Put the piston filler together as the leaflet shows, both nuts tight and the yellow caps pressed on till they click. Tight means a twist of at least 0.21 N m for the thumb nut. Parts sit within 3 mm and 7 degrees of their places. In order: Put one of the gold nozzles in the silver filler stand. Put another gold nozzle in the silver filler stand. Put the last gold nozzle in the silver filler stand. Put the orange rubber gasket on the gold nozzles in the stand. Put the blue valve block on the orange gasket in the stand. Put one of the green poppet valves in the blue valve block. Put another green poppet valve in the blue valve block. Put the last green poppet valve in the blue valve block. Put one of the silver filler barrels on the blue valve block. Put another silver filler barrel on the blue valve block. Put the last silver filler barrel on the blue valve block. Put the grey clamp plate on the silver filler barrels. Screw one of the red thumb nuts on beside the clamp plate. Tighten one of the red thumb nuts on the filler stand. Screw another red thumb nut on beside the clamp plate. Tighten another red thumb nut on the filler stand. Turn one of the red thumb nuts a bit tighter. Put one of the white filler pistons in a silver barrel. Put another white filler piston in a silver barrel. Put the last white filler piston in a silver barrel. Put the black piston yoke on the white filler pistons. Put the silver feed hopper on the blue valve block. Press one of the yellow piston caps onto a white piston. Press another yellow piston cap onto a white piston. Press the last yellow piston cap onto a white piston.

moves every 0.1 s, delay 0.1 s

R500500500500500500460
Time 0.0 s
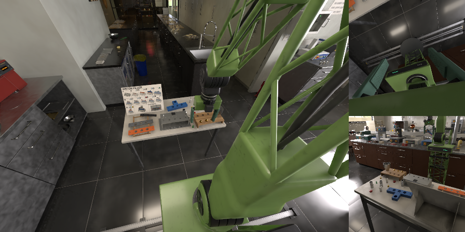C546 R536619353499600500600501507104e540466279

R502506506500499500460
R506516515500498500460
R509526525500497500460
R510533531500497500460
R511536534500496500460
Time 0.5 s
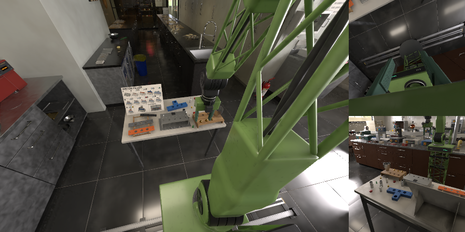C546 R539630362499600500599501510051e540469300

R512536536500496500500
R513536537501496500500
R513536538501495500500
R513537539500495499500
R512537538500496499500
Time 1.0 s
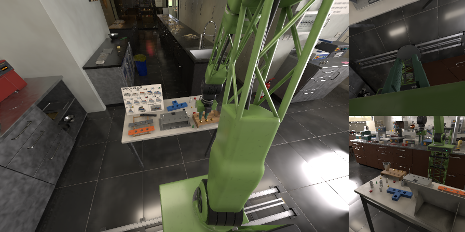C546 R546650382499600499598501519026e544480337

R511537538501496500500
R511538537501496500500
R511539537501496500500
R511538537501495500500
R512537536501495500500
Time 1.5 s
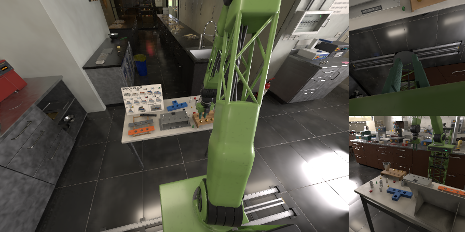C546 R552671403499600499596501527026e549497367

R512537537501496500500
R511537538500496500500
R510538539500496499500
R510538538501496499500
R510537537501496500500
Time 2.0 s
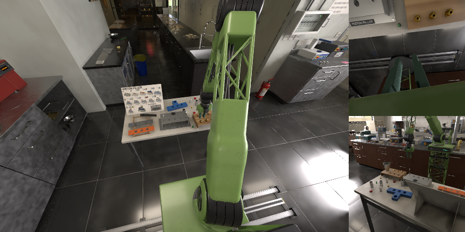C546 R557691423500600499594501534026e554517391

R511538536501495500500
R513540536501495500500
R512541532501495500500
R511541527501496500500
R507536518501497500500
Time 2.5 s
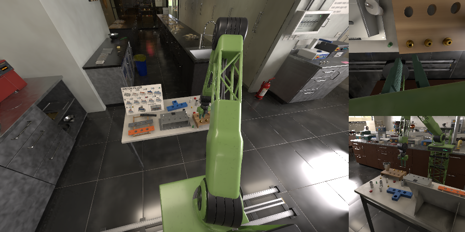C546 R564713441499600499591501542026e559539409

R502528508
R499516501
hold
hold
hold
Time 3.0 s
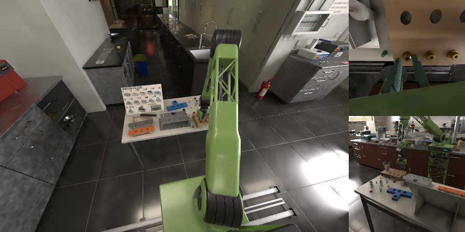C546 R564721443499600500590501543026e560546414

R500500500
hold
hold
R501505499
R502510499
R501514499
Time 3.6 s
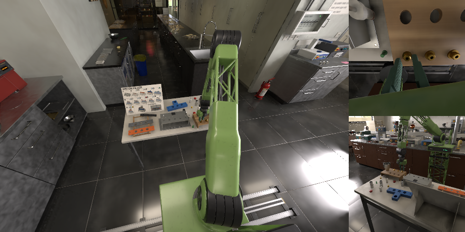C546 R564724443499600500590501543026e560548415

R500514499
R500510500
hold
hold
hold
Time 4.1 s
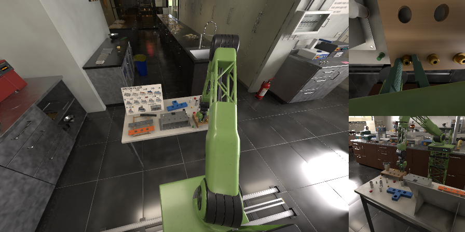C546 R564728443499600500590501543026e561551417

hold
R500500500500500500482
hold
hold
hold
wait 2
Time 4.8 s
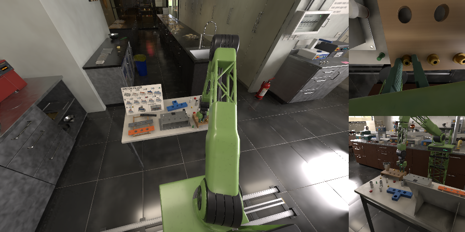C546 R564728443499600500590501543024e561551417

R500492500
R500477500
R498462499500499500500
R496453498499498500500
R486456500499497500500
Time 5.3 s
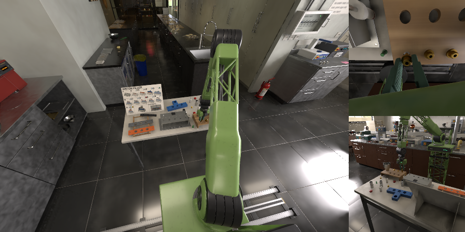C546 R564716443499600500590501544024e559539409

R468467502500496500500
R454480502500495500500
R448489501500495500500
R447495500500496500500
R444498501500496500500
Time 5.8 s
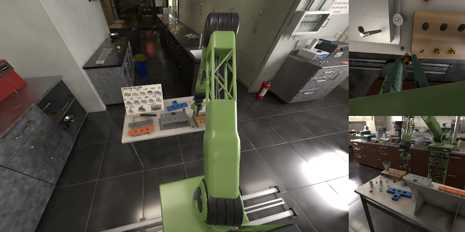C546 R543702443500600500586500551024e540530403

R443498502500496500500
R444499501500496501500
R446499501500496501500
R448499501500496500500
R448498501500495500500
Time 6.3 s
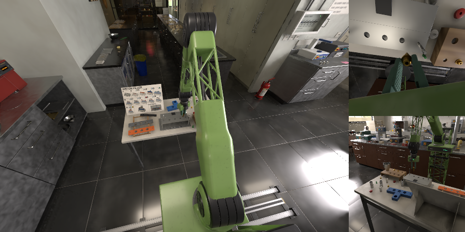C546 R513702443500600500582500558024e517530401

R448500501500495501500
R452505500500496501500
R458514499500496500500
R471519500500496500500
R487520500
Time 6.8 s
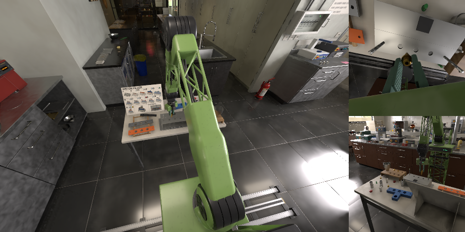C546 R488705443500600500577500564024e500536401

R498515499
R500507500
R500501500
hold
hold
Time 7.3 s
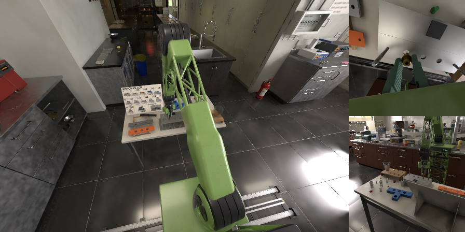C546 R486711443499600500576501565024e498539403

hold
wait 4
R499503499
R498506498
R498511498
R499516499
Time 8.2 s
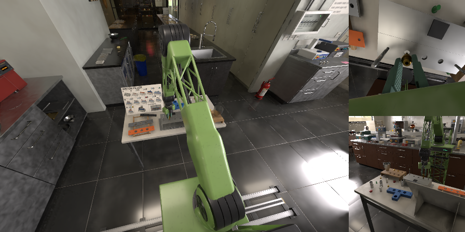C546 R485713443500600500576501565024e497541405

R500518501
R500516502
R500512501
R499509501
R499505501
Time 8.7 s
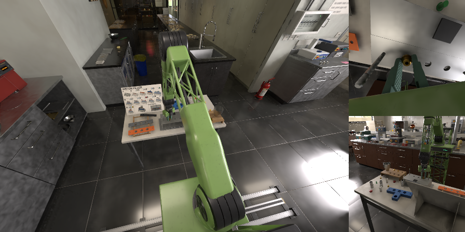C546 R485721443500600499576501565024e496547409

hold
hold
R500500500
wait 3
R500500500500500500514
R500500500500500500508
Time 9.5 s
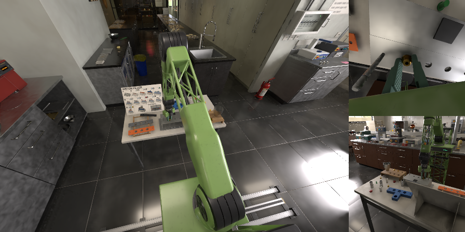C546 R485721443500600500576501565024e496547409

hold
hold
R500495500
R501482500
R502469500
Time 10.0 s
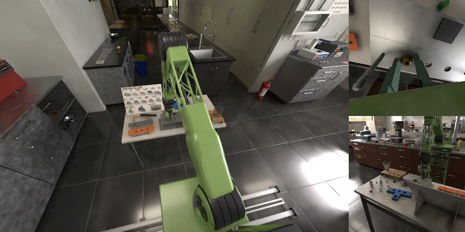C546 R486720443500600499576501565032e497545407

R502458500
R501456501
R500460501
R500470501
R500486501
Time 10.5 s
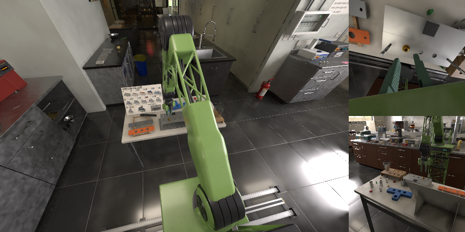C546 R486698444499600500576500565032e501529396

R500496500
hold
hold
B500500497
B500500485
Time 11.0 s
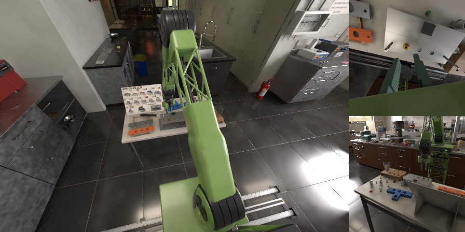C546 R486696443500600500576501565032e501528396

B500500468
B500500452
B500500441
B500500438
B500500442
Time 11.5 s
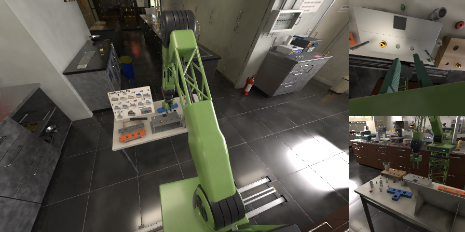C546 R486696443500600500576501565032e504528396

B500500453
B500500468
B500500486
hold
hold
